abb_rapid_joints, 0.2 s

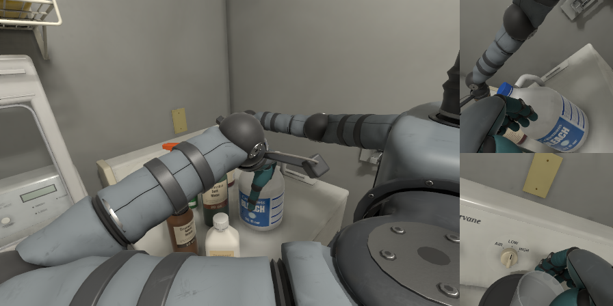R joints 76 22 -62 29 56 -42 32, 718 -253 1061, 22 20 -95, 93 -34 14, 88, tips 15 -5 125, 21 98 125, 4 98 125, -12 99 122, -27 97 106. L joints 81 42 -69 139 68 -65 25, 329 -19 1162, 22 -12 -97, -30 94 -18, 88, tips 15 5 124, 21 -98 125, 4 -98 126, -13 -99 121, -27 -97 106. Torso joints 855. Camera 88 300 1430, 66 -63 -41, -71 -71 -4
T_ROB_R: MoveAbsJ [76.1,22.0,-62.2,29.0,56.0,-41.9,32.3], vmax, fine, tool0;
T_ROB_R: g_MoveTo 88.3;
T_ROB_R: Set_thumb [14.8,-5.3,124.7];
T_ROB_R: Set_index [20.9,98.1,125.5];
T_ROB_R: Set_middle [3.6,97.9,125.2];
T_ROB_R: Set_ring [-12.4,98.6,122.1];
T_ROB_R: Set_little [-27.1,96.6,106.3];
T_ROB_L: MoveAbsJ [81.0,42.4,-69.2,139.3,68.2,-64.9,24.8], vmax, fine, tool0;
T_ROB_L: g_MoveTo 88.2;
T_ROB_L: Set_thumb [15.0,5.1,124.1];
T_ROB_L: Set_index [20.9,-97.9,125.0];
T_ROB_L: Set_middle [3.7,-98.2,125.6];
T_ROB_L: Set_ring [-12.7,-99.1,121.4];
T_ROB_L: Set_little [-27.3,-96.8,106.2];
Set_torso [855.5];

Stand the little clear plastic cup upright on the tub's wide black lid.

T_ROB_R: MoveAbsJ [76.6,22.5,-62.2,30.2,55.7,-43.0,33.0], vmax, fine, tool0;
T_ROB_R: g_MoveTo 88.4;
T_ROB_R: Set_thumb [14.9,-5.3,124.7];
T_ROB_R: Set_index [20.8,97.7,125.4];
T_ROB_R: Set_middle [3.7,98.3,125.2];
T_ROB_R: Set_ring [-12.4,99.1,122.1];
T_ROB_R: Set_little [-28.2,98.8,105.4];
T_ROB_L: Set_thumb [15.1,5.1,124.2];
T_ROB_L: Set_index [20.9,-98.1,125.0];
T_ROB_L: Set_middle [3.8,-98.4,125.6];
T_ROB_L: Set_little [-27.8,-99.3,104.8];
